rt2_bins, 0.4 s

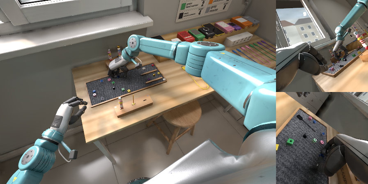R 642 -183 2, 1 0 -100, 47 88 0, 3, tips 18 33 106, 18 59 108, 6 43 68. L 519 21 55, 50 -64 -59, -54 30 -79, 2, tips 15 -38 124, 21 -55 125, 4 -56 125. Base. Camera 165 -36 525, 52 -29 -80, -49 -87 0

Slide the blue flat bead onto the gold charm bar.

0 128 128 135 128 128 128 254 128 128 128 128 128 128 128 128 126 128 128 128 128 128 128 249 128 128 128 128 128 128 128 128 128 128 128 128
